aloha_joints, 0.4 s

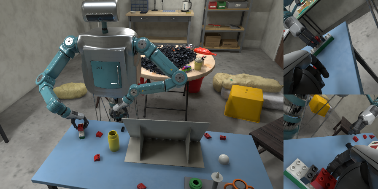R joints 46 33 -61 89 86 -75 -75, 386 -112 54, 0 -1 -100, -44 90 -1, 26, tips 16 25 124, 23 66 125, 6 66 125. L joints 38 56 -82 133 27 -47 21, 268 110 63, 0 0 -100, -45 89 0, 27, tips 16 -18 106, 16 -76 108, 6 -44 75. Torso joints 338. Base. Camera 1246 475 859, -84 -18 -52, -19 98 -3
[0.664, 0.976, -1.434, 2.323, 0.467, -0.825, 0.362, 0.28, 0.016, -0.018, 0.106, 0.016, -0.076, 0.108, 0.006, -0.044, 0.075, 0.807, 0.577, -1.066, 1.560, 1.495, -1.316, -1.313, 0.27, 0.016, 0.025, 0.124, 0.023, 0.066, 0.125, 0.006, 0.066, 0.125, 0.338, 0.000, 0.000, 0.000]

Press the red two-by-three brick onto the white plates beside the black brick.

[0.664, 0.976, -1.434, 2.323, 0.466, -0.826, 0.362, 0.28, 0.016, -0.018, 0.106, 0.016, -0.076, 0.108, 0.006, -0.044, 0.075, 0.794, 0.576, -1.070, 1.549, 1.488, -1.303, -1.329, 0.12, 0.018, 0.045, 0.118, 0.023, 0.057, 0.122, 0.006, 0.056, 0.121, 0.338, 0.000, 0.000, 0.000]
